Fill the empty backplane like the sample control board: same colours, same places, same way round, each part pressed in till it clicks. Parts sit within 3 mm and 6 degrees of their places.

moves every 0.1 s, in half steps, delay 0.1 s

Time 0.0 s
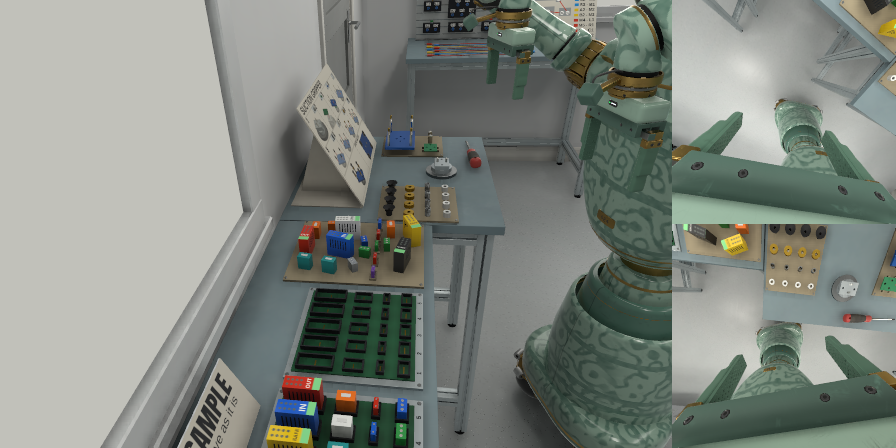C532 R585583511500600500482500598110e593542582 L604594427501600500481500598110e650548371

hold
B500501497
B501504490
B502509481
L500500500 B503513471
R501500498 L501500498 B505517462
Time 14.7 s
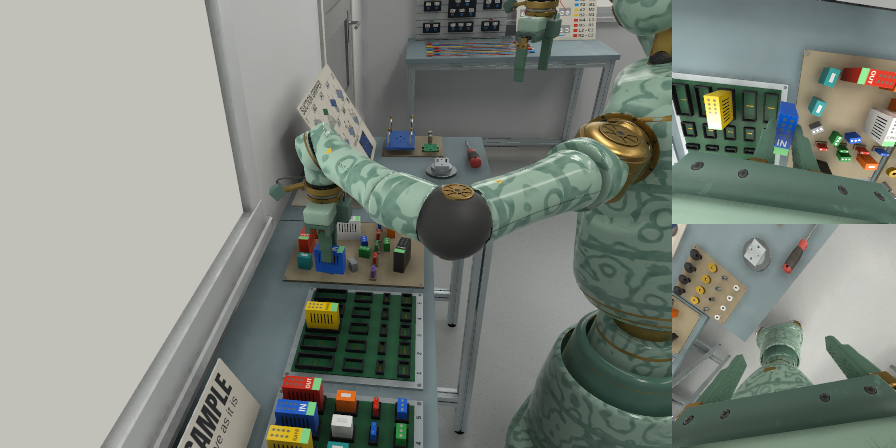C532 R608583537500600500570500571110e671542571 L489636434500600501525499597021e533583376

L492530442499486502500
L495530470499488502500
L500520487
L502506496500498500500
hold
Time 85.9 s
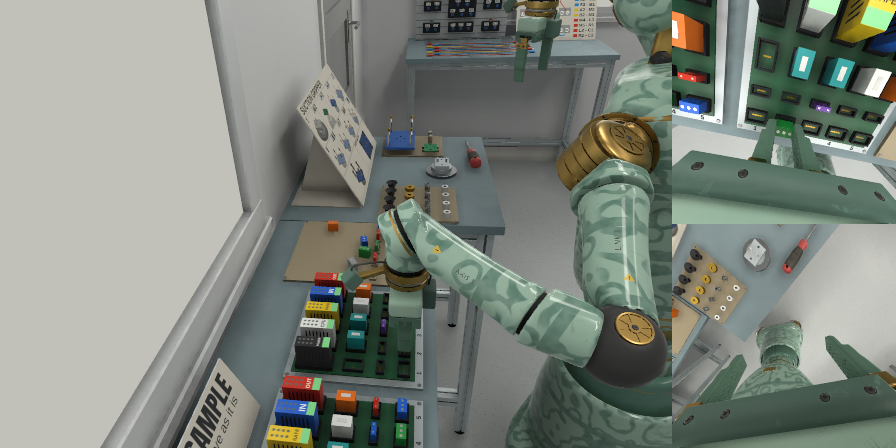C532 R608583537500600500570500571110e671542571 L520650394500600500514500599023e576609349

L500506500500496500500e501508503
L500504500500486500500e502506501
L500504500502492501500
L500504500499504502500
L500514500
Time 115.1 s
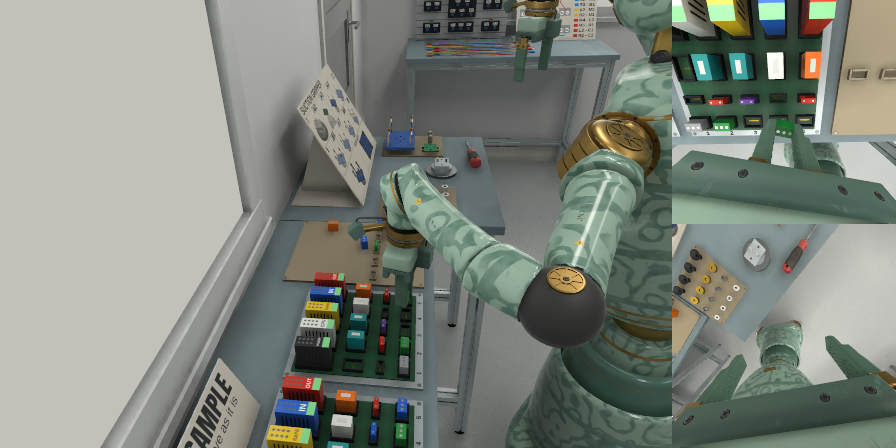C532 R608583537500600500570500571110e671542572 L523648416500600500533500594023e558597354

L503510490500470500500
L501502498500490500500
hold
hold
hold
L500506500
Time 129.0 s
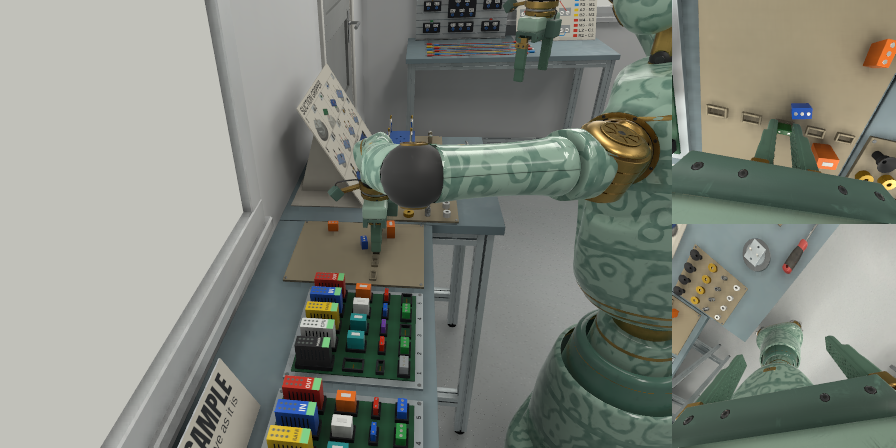C532 R608583537500600500570500571110e671542572 L514654469500600500514500599019e522576400

L501496498
L500478496
L500456487
L500442460
L497438431
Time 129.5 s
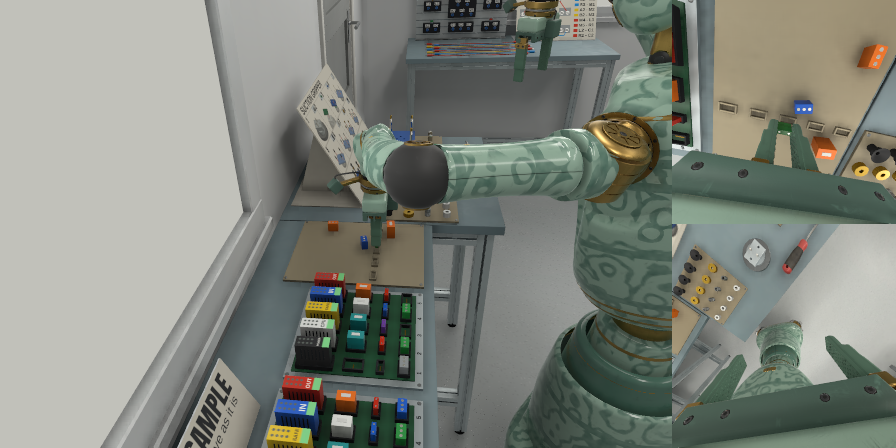C532 R608583537500600500570500571110e671542572 L513648466500600500514500599019e523575397

L495452405
L494470389
L495486383
L494494380
L495498383
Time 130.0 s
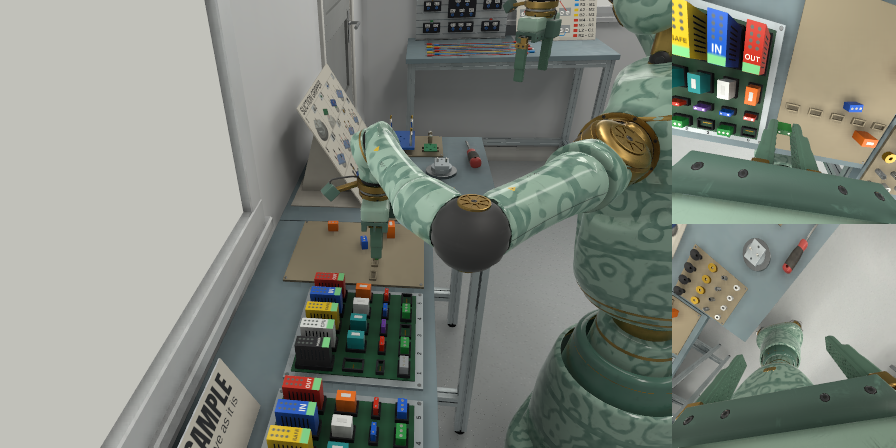C532 R608583537500600500570500571110e671542572 L512638439500600501514499599019e536583372

L494500380e576566435
L494500380e576564447
L496504381e573552459
L496508381e572542465
L495516383e565538475
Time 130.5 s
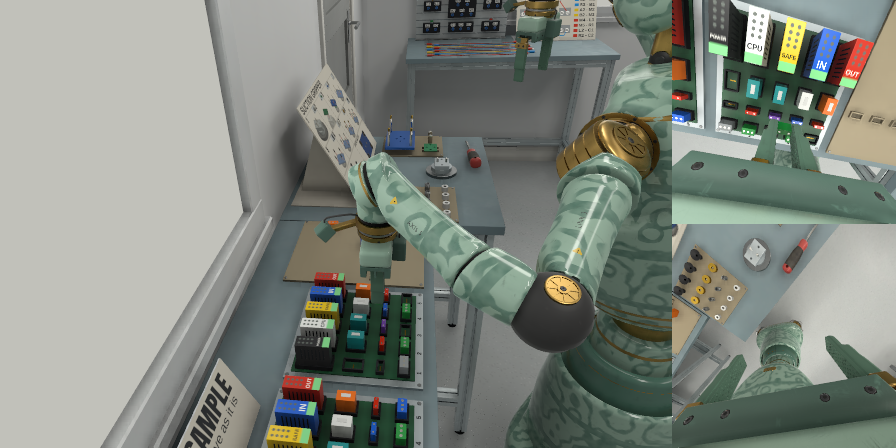C532 R608583537500600500570500571110e671542572 L510639407500600501514499599019e557600356

L496528399e555540485
L495538421e540542496
L499540450e529538501
L499536475e515530506
L500522491
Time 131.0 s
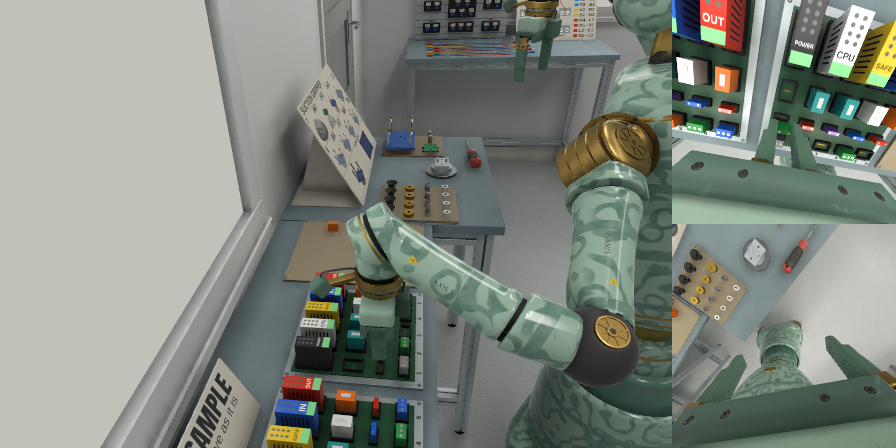C532 R608583537500600500570500571110e671542572 L509647386500600500514500599019e570611352

hold
hold
hold
hold
L501506498
L503512499500502500500
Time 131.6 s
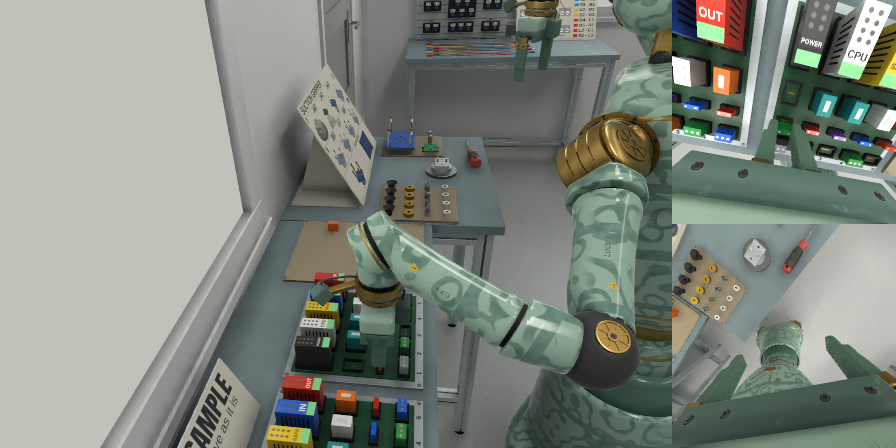C532 R608583537500600500570500571110e671542572 L509649385500600500514500599019e571613353

L502512501500506500500
L502510501500508500500e503500499
L501508498500496500500e503490495
L501506498500484500500
L501504498500490500500
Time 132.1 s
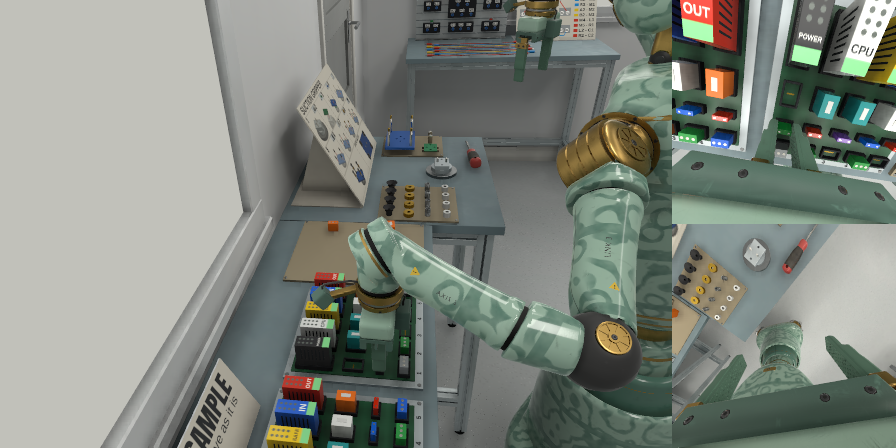C532 R608583537500600500570500571110e671542572 L509652385500600500516500599019e572614352

L501506498500504500500
L501514498
L501522498
L501520498
L501514498
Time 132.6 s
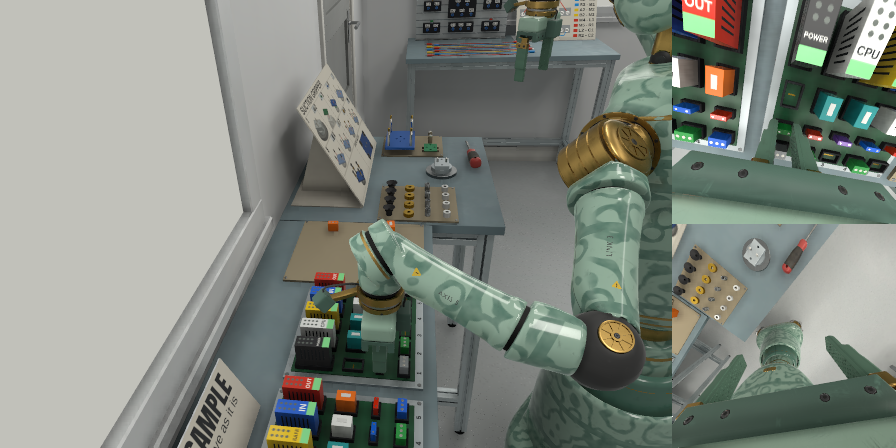C532 R609583537500600500570500571110e671542572 L509653385499600500514500599019e572614352

hold
hold
L501504498
L501498498500500500500
L500496500
hold
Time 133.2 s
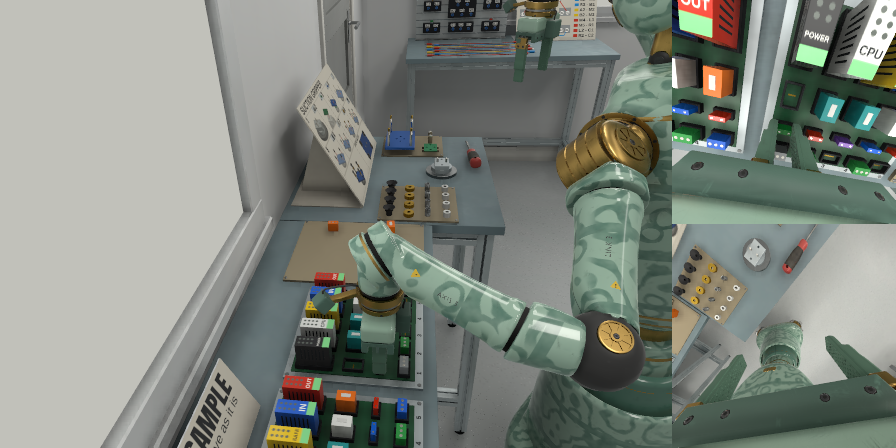C532 R608583537500600500570500571110e671542572 L509653385499600500514500599019e572613352

hold
hold
L501496498500500500510
L501496498500500500508
hold
L500500500
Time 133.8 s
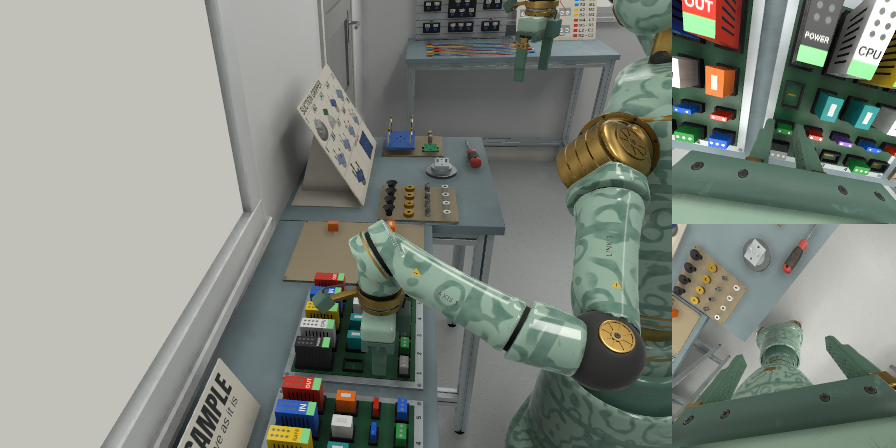C532 R608583537500600500570500571110e671542572 L509653385499600500514500599027e572613352

L500488500
L500466500e490482497
L497448519e477466497
L491442552e456452502
L485452582501498498496e437448513
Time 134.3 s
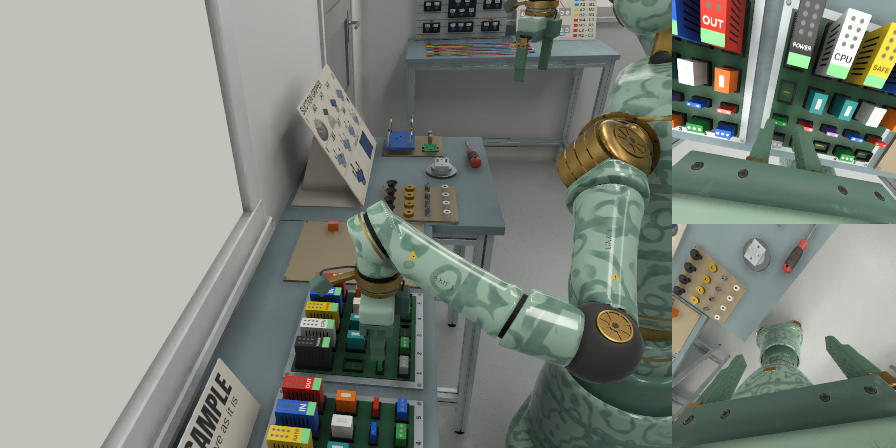C532 R608583537500600500570500571110e671542572 L508644388499600500514500599027e570609351

L481470603e423450528
L479482615e418450537
L478492617e417448548
L478496617e420444556
L478498617502498501500
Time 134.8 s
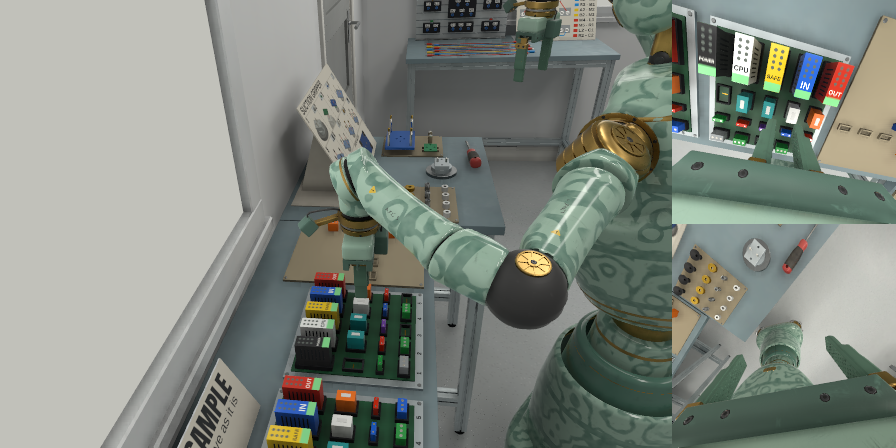C532 R608583537500600500570500571110e671542572 L503639418500600500513500599023e550594359

L479500615
L477500616
L478498614
L478498614502498501500e447450599
L477498616
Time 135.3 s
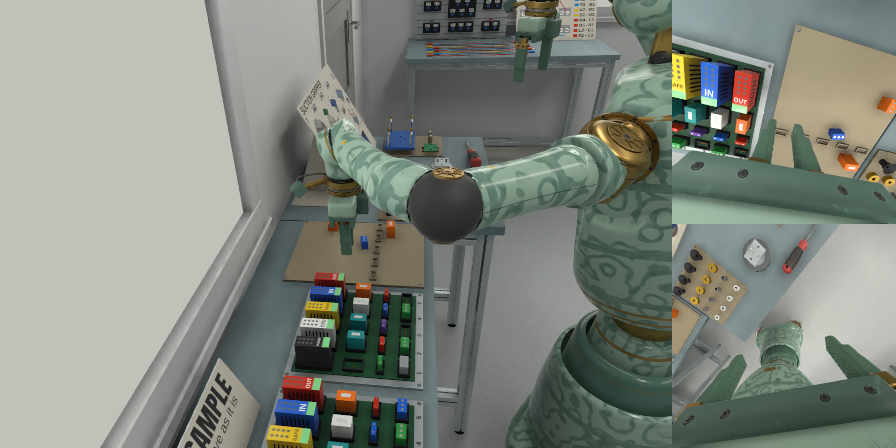C532 R608583537500600500570500571110e671542572 L497639449501600499512501599023e530578382

L476498618
L478504614
L478510613
L479522602
L481532585501498503500
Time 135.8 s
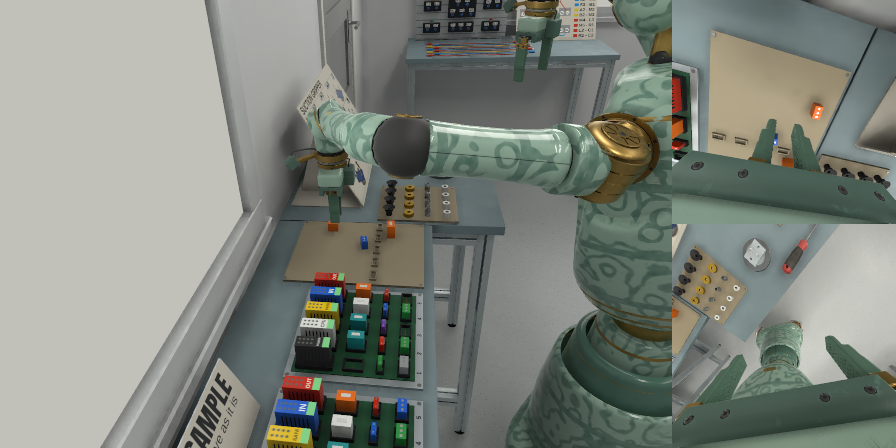C532 R608583537500600500570500571110e671542572 L491641481501600499511501599023e521571413

L487538561
L491538531504498502500
L495528511
L497512501
hold
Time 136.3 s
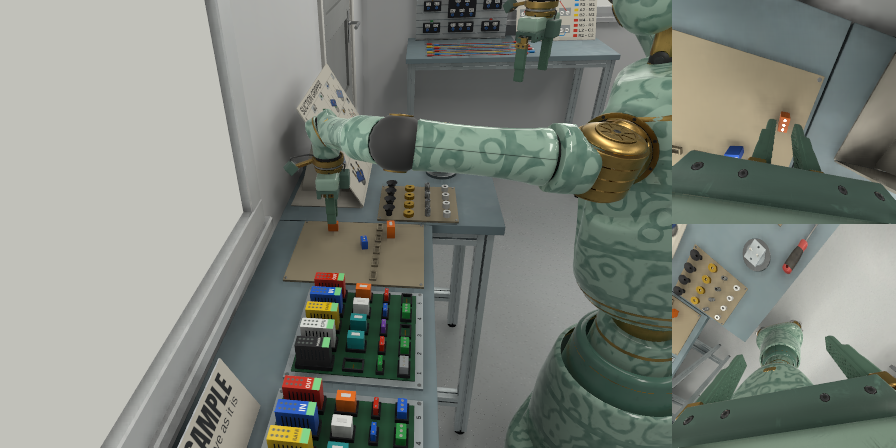C532 R608583537500600500570500571110e671542572 L489650493501600500510500600023e520576429

hold
hold
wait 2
L500506500
L500516500499498502500
L501518498
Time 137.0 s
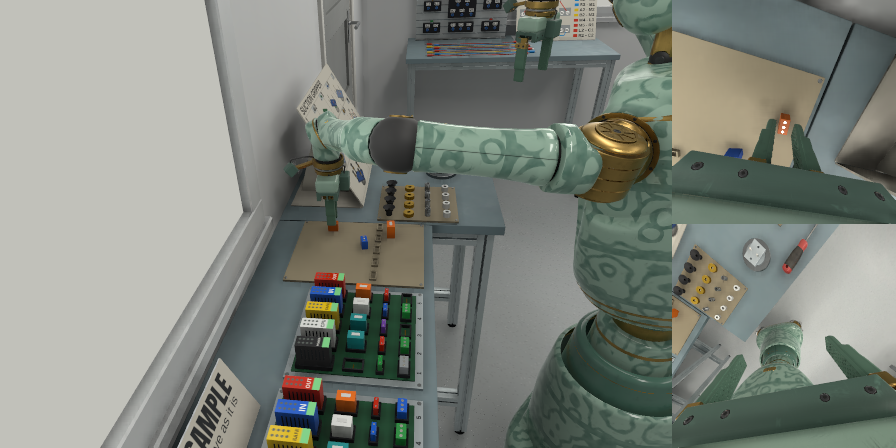C532 R608583537500600500570500571110e671542572 L489651493500600500510500600023e520577429

L501514498
L501510498
L500506500500500500477
hold
hold
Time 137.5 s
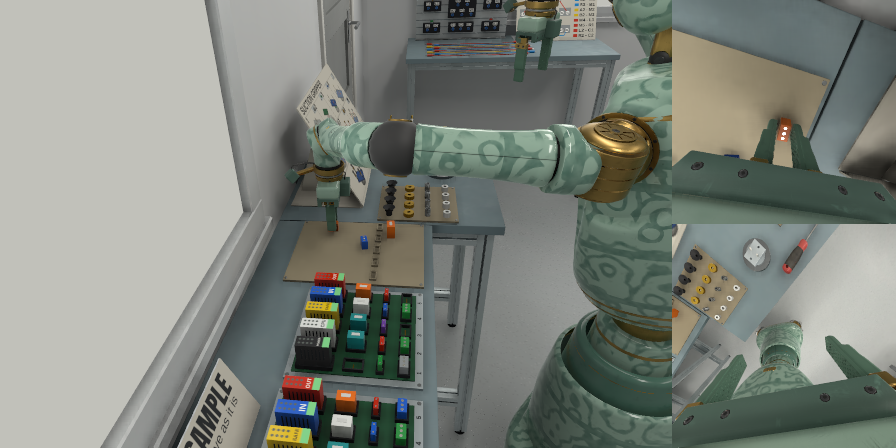C532 R608583537500600500570500571110e671542572 L489655492500600500509500600013e520579430

hold
L501494498500502500500
L503476495500514500500
L505456489500528500500e501476480
L514442464500538500500e501466453
L523440438500542500500
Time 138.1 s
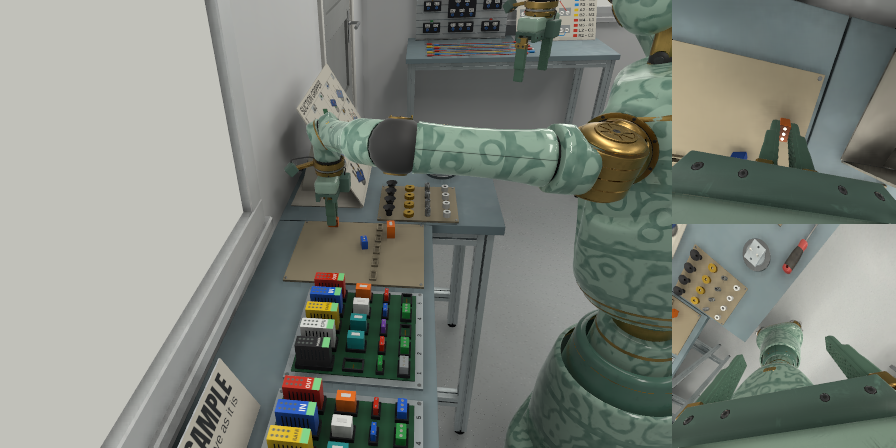C532 R608583537500600500570500571110e671542572 L489650491500600500520500598013e520576427

L533452414499544497500
L538470398499544497500
L539484394498544499500
L540492390498544499500
L540498390498544499500
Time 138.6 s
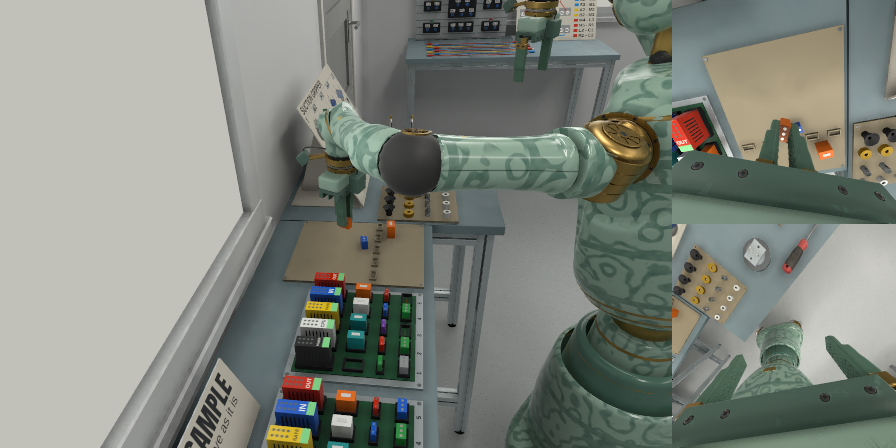C532 R608583537500600500570500571110e671542572 L498639468499600501558500582013e523574400

L541500389496544498500
L541500389496544498500
L541500389498544499500
L541502389498544499500
L541504389496544498500e584560419
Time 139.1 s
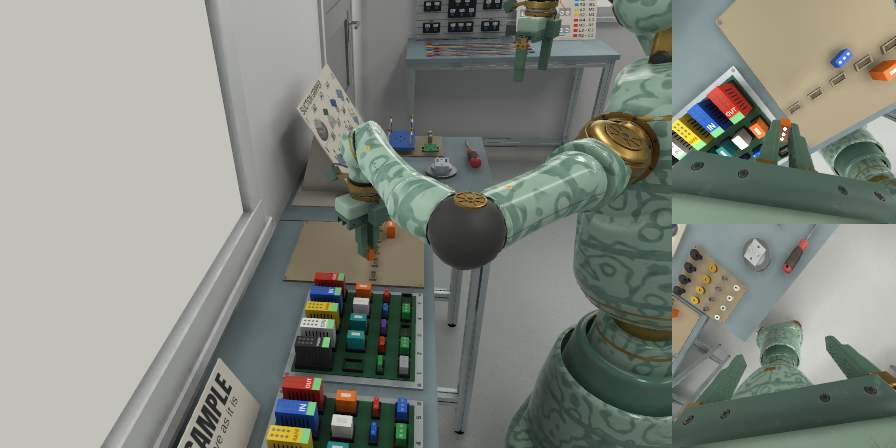C532 R608583537500600500570500571110e671542572 L508638439499600501586500551013e537584371

L542510391496544498500
L539518397498546499500
L535530410498544499500
L527538429498544499500e572550474
L516538456498540499500e545544491
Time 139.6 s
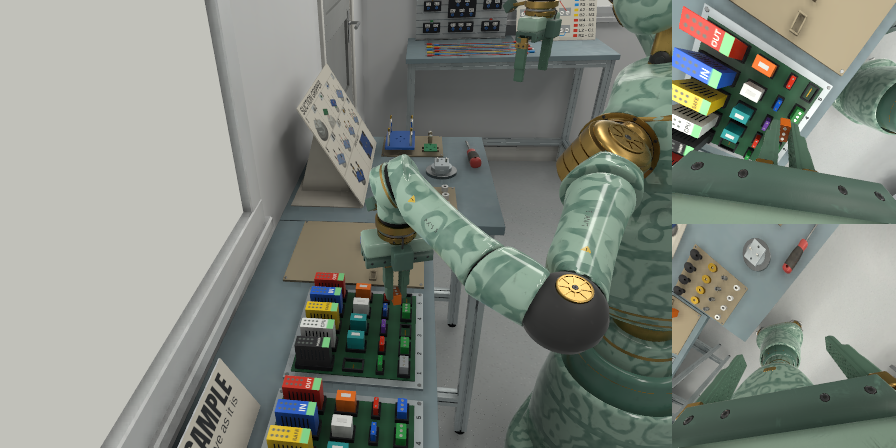C532 R608583537500600500570500571110e671542572 L519642411500600501599500511013e562600353

L506536479497536501500e529536497
L503522490497522501500e510520503
hold
hold
hold
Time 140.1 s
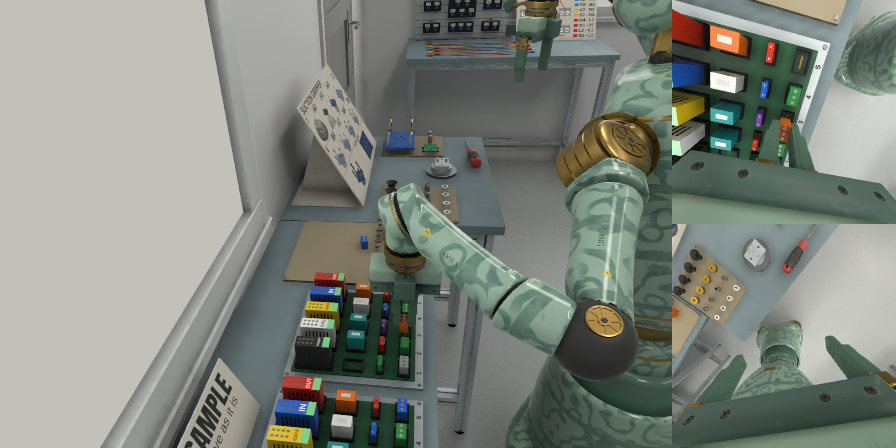C532 R608583537500600500570500571110e671542572 L521649404500600500599500485013e569608352

hold
L504506502
L503512504500502500500
L501512503500506500500
L502510501500506500500
L503506499500496500500
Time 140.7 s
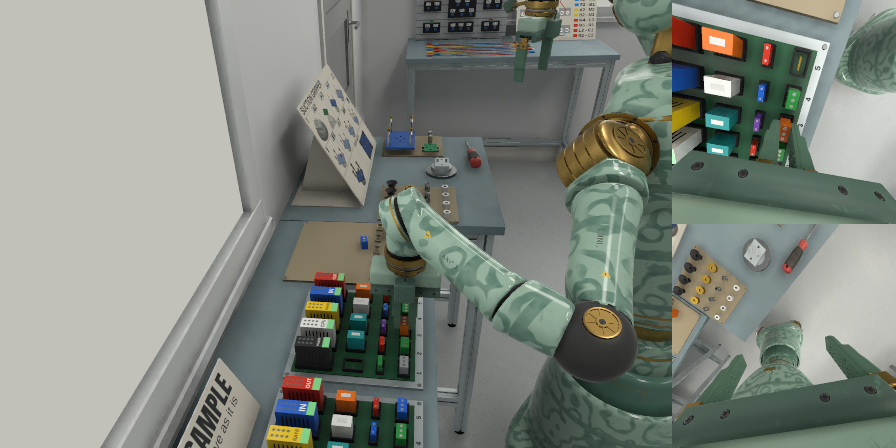C532 R608583537500600500570500571110e671542572 L521651405500600499599500483013e569609352

L501506498500486500500
L498504499500492500500
L498508499500504500500
L498518499e504518505
L498524499
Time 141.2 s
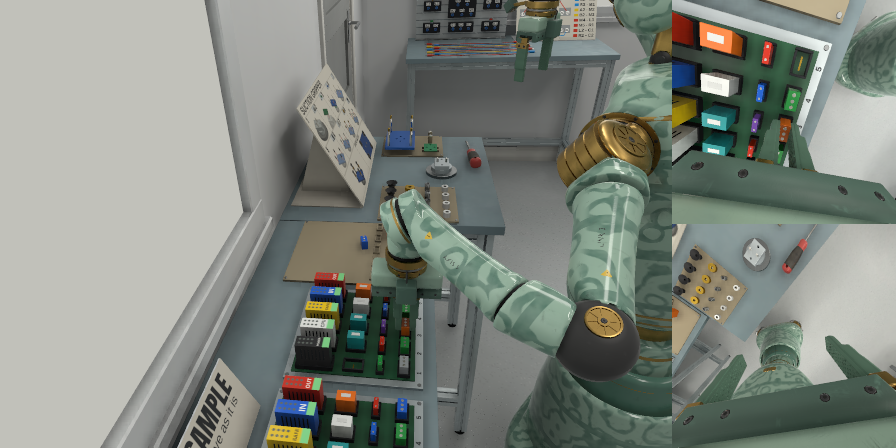C532 R608583537500600500570500571110e671542572 L522653405501600499599499486013e569608352

L498520499
hold
hold
hold
L499506497
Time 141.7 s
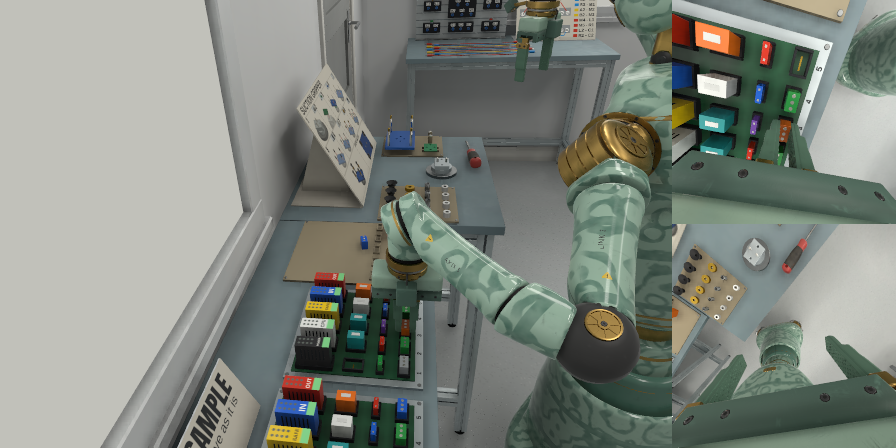C532 R609583537499600500570500571110e671542572 L522653405500600499599500486013e569610352

L501496498
L500494500
hold
hold
hold
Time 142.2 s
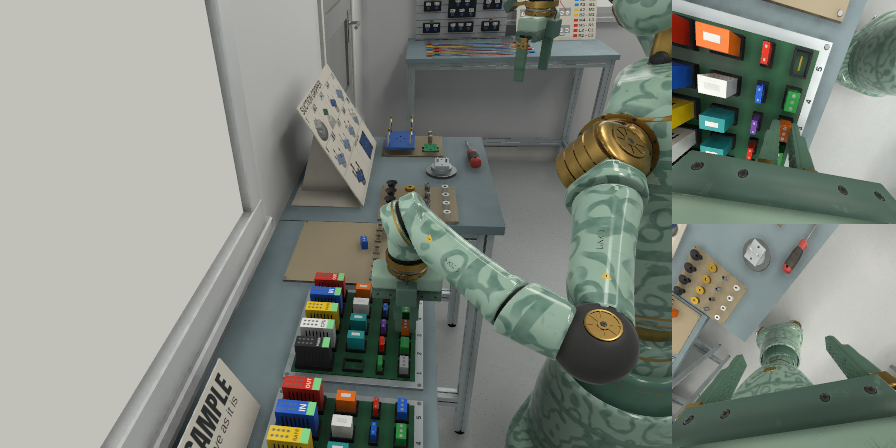C532 R608583537500600500570500571110e671542572 L522653405500600500599500486013e570609352

L500494500500500500510
hold
hold
hold
L501496498
L500480500
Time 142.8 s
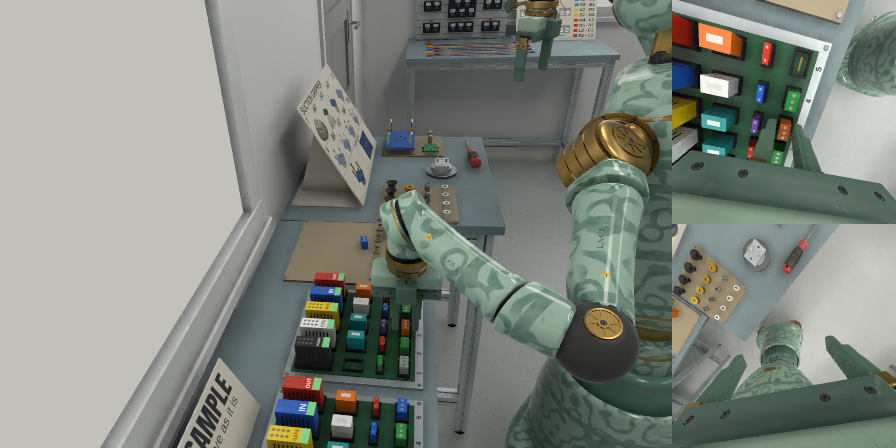C532 R608583537500600500570500571110e671542572 L521653405500600500599500486023e569609352

L498464508e487484498
L492466541500496500500e456474511
L483478572500492500500e426460527
L479488595500492500500e410450539
L477492603502490501500e403430554
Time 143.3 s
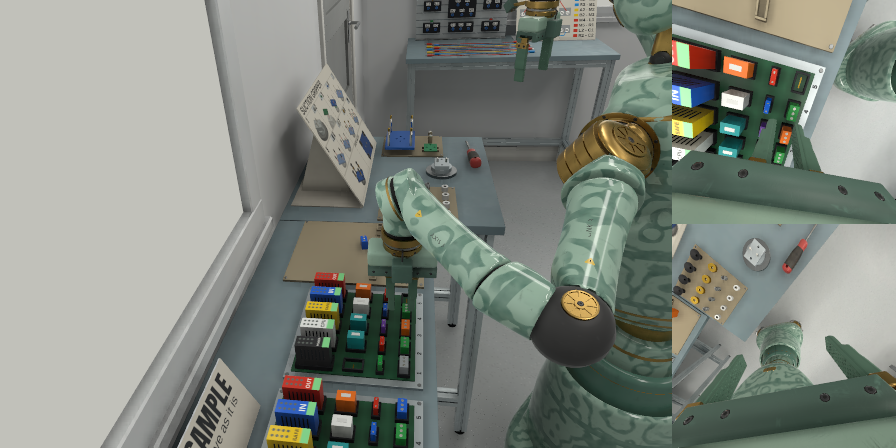C532 R608583537500600500570500571110e671542572 L520646414500600499599500489023e560603354

L476494604502490501500e406420564
L476496609503492499500
L476498609502492501500
L476500609502490501500
L477500607502490501500
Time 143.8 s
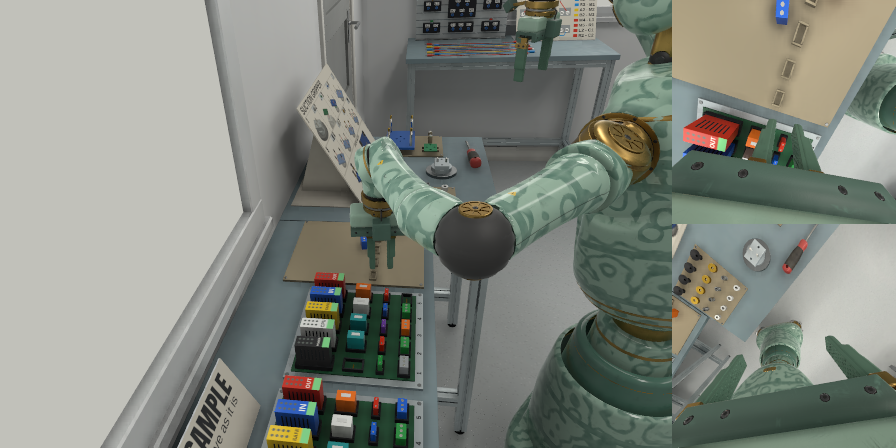C532 R608583537500600500570500571110e671542572 L513645442500600499600500497023e535583374

L478500605502492501500
L480502593504492502500
L483504577504490502500
L488506554502490501500
L492508538502492501500
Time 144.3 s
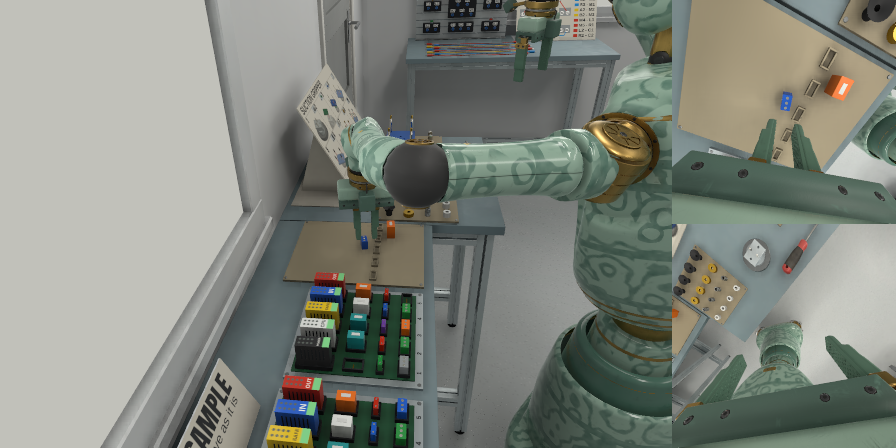C532 R608583537500600500570500571110e671542572 L508646468500600499600500506023e523574399

L494506520
hold
hold
hold
hold
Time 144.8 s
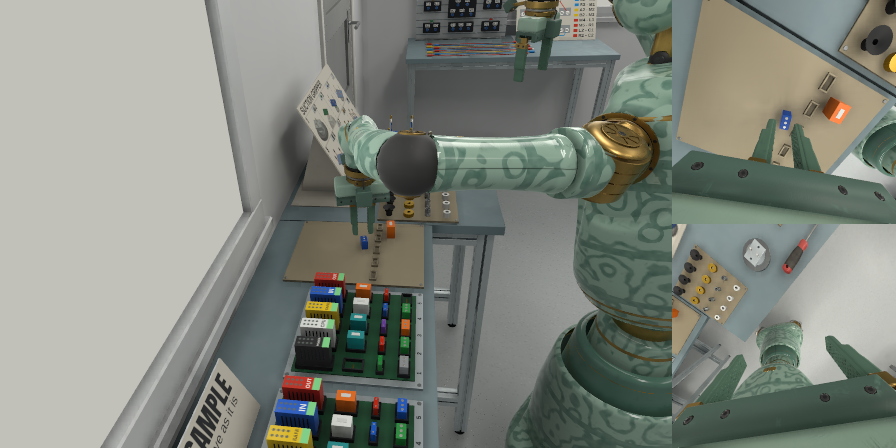C532 R608583537500600500570500571110e671542572 L506647474500600500600500510023e521574405

L500514500
L503526499501498498500
L503528499
L500524500
L500516500
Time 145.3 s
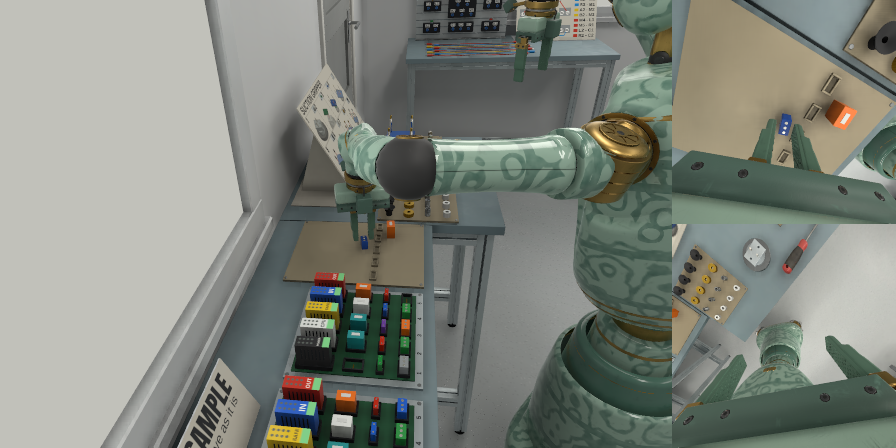C532 R608583537500600500570500571110e671542572 L506652474501600500599499510023e521576405

L500506500501500503477
hold
L501500498500500500500
hold
L501496498
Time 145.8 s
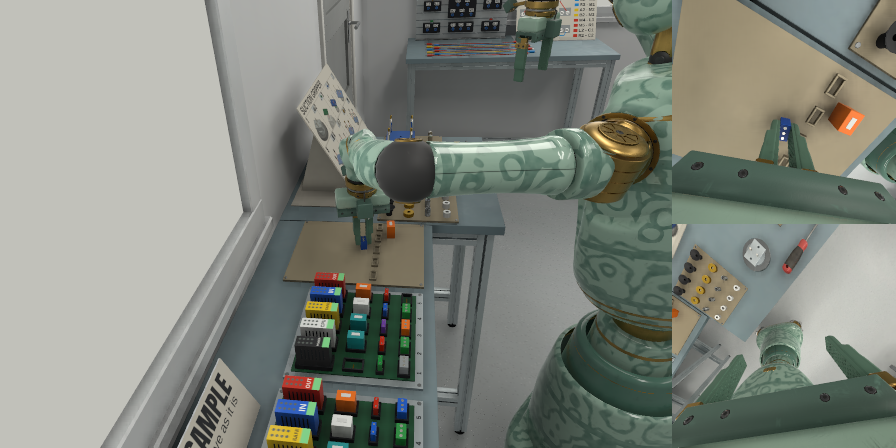C532 R608583537500600500570500571110e671542572 L506654474500600500599500510013e521577405

L504480493500504500500
L510462480500506500500
L521458450500508500500
L529464421500512500500
L538476400498512499500
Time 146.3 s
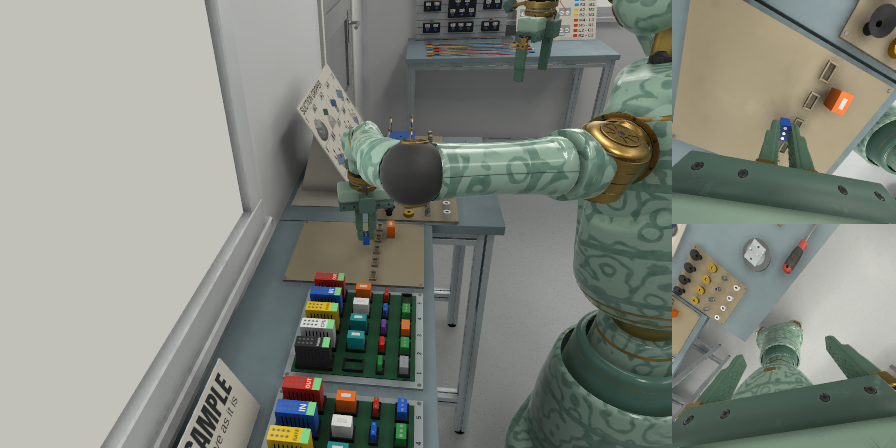C532 R608583537500600500570500571110e671542572 L508648468500600500600500506013e523576398

L541488389498512499500
L541498389498512499500
L542504391498512499500
L539510401496512498500
L532514415496512498500e572552434
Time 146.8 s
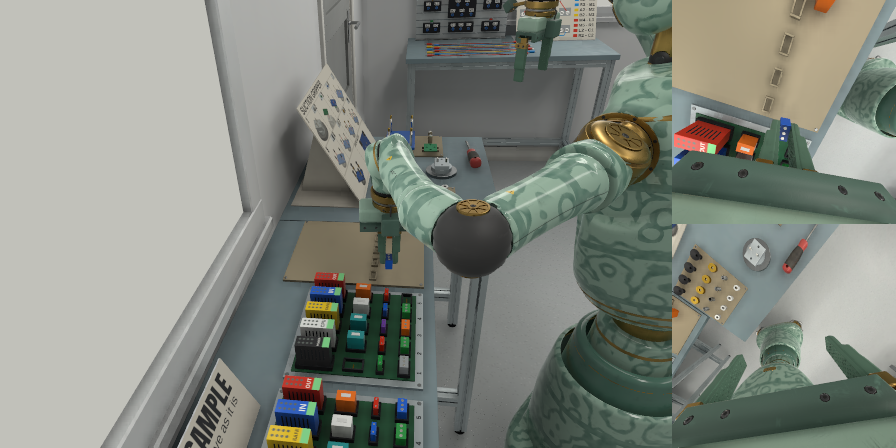C532 R608583537500600500570500571110e671542572 L519645440499600501600501495013e539586369

L522520439498510499500
L515522463498510499500
L507514481
hold
hold
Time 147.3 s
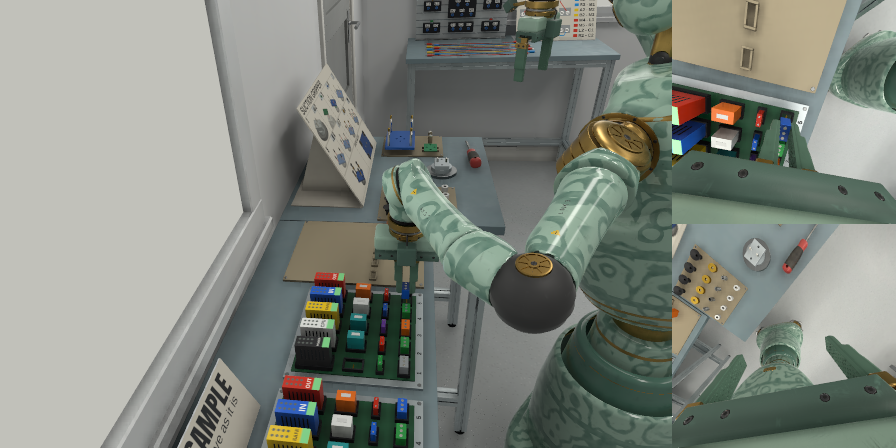C532 R608583537500600500570500571110e671542572 L524649425500600500599500486013e552595358

hold
hold
L502506501
L504514502500502500500
L502514501500506500500
L500510500500508500500
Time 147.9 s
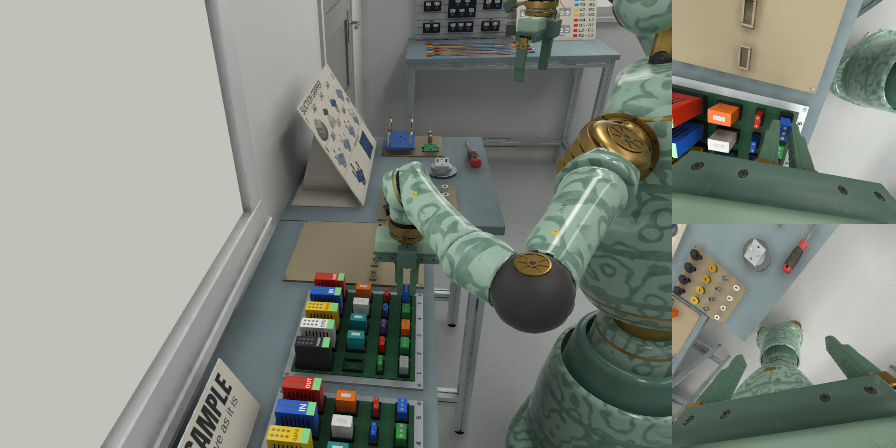C532 R608583537500600500570500571110e671542572 L525651425500600499599499485013e551595358

L500506500500496500500
L500506500500486500500
L500506500500492500500
L498510499500504500500
L498520499
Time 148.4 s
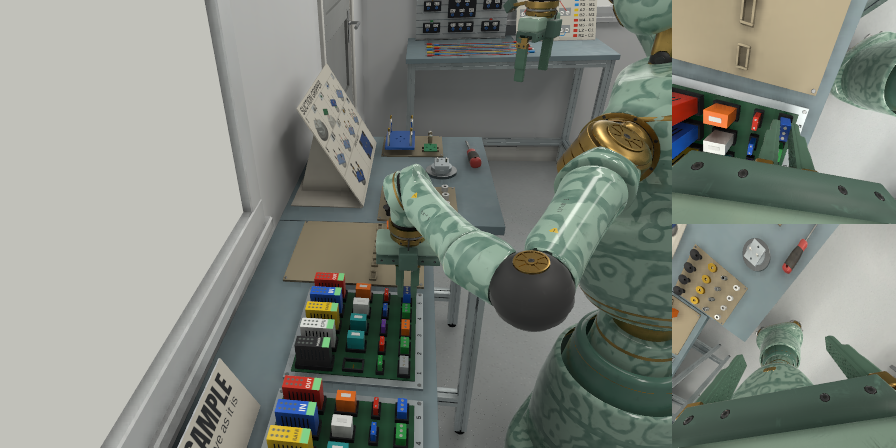C532 R609583537500600500570500571110e671542572 L525652426500600499599500488013e551594358

L498524499
L498520499
hold
hold
hold
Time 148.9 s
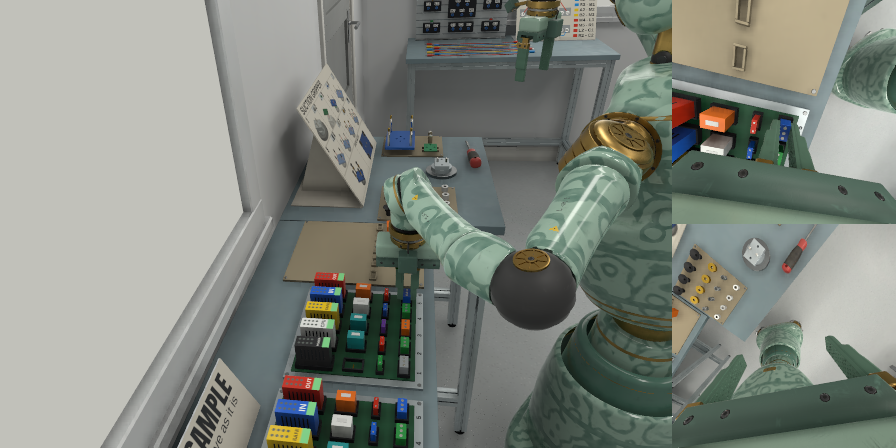C532 R609583537499600500570500571110e671542572 L525653426500600499599500486013e551594358

L499508497
L501498498
L501494498
hold
hold
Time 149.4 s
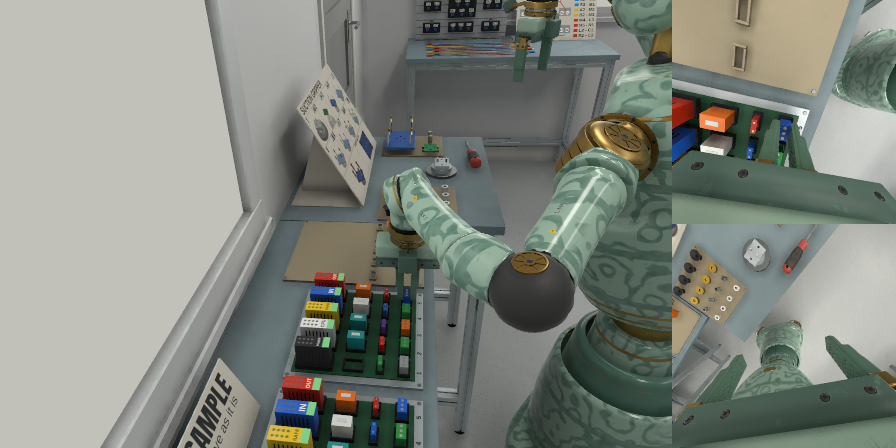C532 R608583537500600500570500571110e671542572 L525653426501600500599499486013e551595358

hold
L500494500500500500510
L500494500500500500508
hold
hold
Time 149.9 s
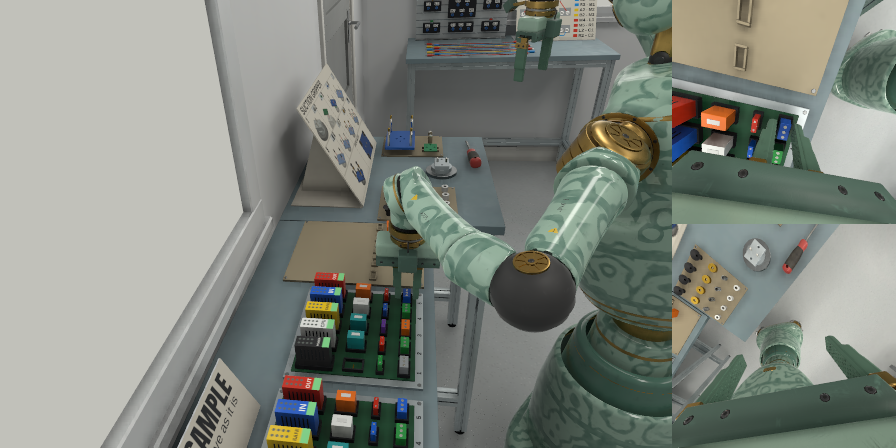C532 R608583537500600500570500571110e671542572 L525653426500600500599500486021e551594358

L500496500
L502480501
L501466507
L498468539
L498478575500498500506
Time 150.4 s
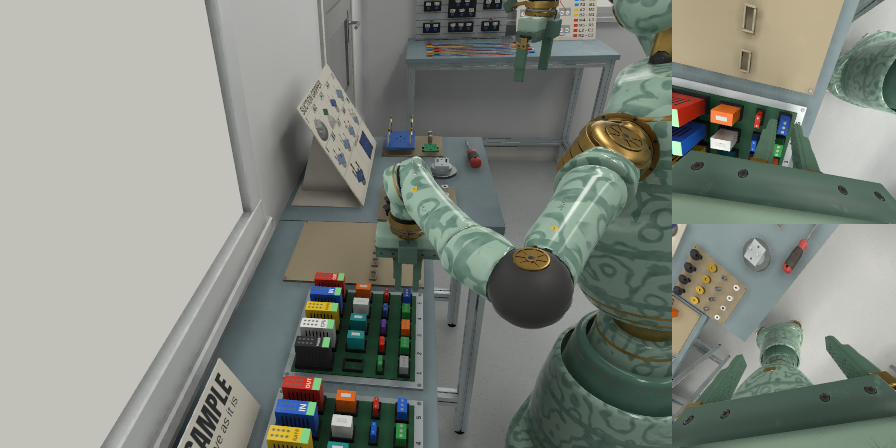C532 R608583537500600500570500571110e671542572 L525648427500600500599500486021e551593358

L497488597500496500500
L496492608500496500500
L495496610502496501500
L496498608503496499500e442456605
L495500607503496499500e453458604
